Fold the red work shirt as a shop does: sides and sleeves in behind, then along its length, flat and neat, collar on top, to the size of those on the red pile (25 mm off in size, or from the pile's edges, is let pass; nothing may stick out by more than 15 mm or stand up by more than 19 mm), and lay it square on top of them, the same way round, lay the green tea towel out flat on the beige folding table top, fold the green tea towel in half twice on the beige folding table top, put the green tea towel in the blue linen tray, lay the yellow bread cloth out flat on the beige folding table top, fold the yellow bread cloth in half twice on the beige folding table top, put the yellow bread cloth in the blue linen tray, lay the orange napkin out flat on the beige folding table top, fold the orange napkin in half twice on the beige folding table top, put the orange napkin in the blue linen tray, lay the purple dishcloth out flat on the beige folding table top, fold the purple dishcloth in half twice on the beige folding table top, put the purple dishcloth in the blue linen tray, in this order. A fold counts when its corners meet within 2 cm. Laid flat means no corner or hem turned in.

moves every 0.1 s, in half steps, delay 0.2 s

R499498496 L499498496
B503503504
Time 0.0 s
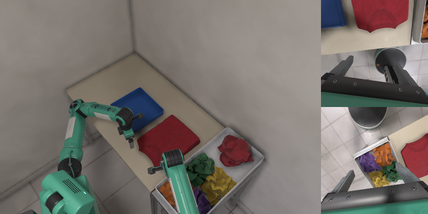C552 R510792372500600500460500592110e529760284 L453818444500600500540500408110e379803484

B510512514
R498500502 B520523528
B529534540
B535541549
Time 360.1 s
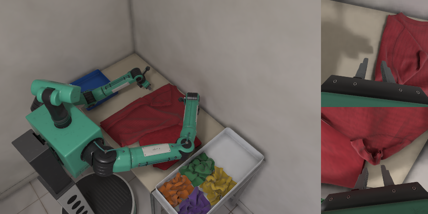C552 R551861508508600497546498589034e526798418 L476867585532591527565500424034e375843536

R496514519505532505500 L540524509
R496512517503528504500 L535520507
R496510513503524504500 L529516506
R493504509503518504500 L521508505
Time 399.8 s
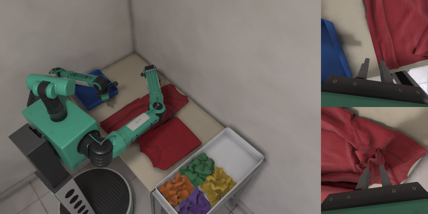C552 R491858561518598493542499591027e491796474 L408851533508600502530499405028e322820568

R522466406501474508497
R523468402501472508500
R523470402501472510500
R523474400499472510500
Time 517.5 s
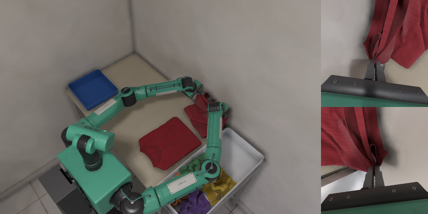C552 R599838499545581538562441552005e557803386 L562838545545581538438559448004e445805511

R461504463 L461508467
R459502463 L457506467
R459502465 L457506464
R457504465 L455506464e467504523
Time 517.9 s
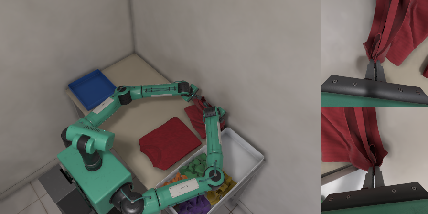C552 R592840491545581538562441552005e561804377 L555840537545581538439559448004e437808517

R455506466 L455506466
R455504466502500498500 L455502468500500498500
R453502468 L453504468502500498500
R453502468502500498500 L451502468
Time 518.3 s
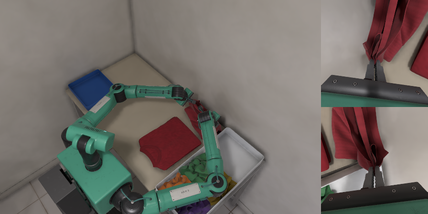C552 R583841485545580539561440552005e563805370 L546841530545580538439559448004e429809522

R454502470502500498500 L453502468502500498500
R453504468502500498500 L454502470
R451502468502500498500 L454504470502500498500
R453500468 L453502468502500498500
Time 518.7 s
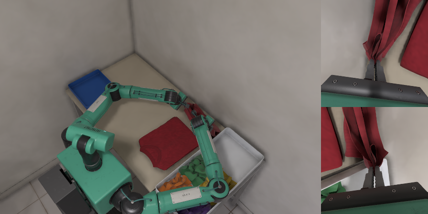C552 R574842479546579540560439551005e564806366 L537842525547579539440561449004e423811525

R454500470502500498500 L453502468502500498500
R454502470501500496500 L454502470502500498500
R454502470501502496500 L453502468502500498500
R458502473502500498500 L458500471502500498500e477500507
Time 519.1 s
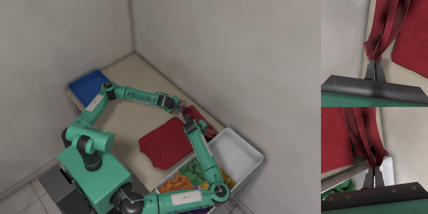C552 R565842472548578541560437550005e565807362 L528843518548578540441563449004e416813528

R465500479502500498500 L465500477
R476500483 L476502485502500500500
R484502488 L485502490
L491498495
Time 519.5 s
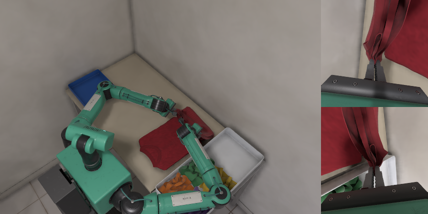C552 R556843467549577541558436550005e565807359 L519843513549577541441564450004e409813530

R495498497
hold
hold
hold
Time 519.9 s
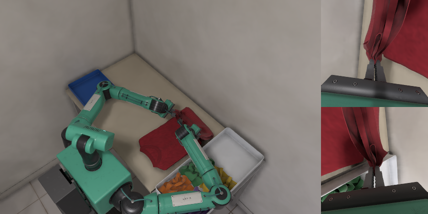C552 R556843466549577541558436550005e565807359 L518844512549577541441564450004e409813530

hold
R500498500 L500498498
hold
L500498500
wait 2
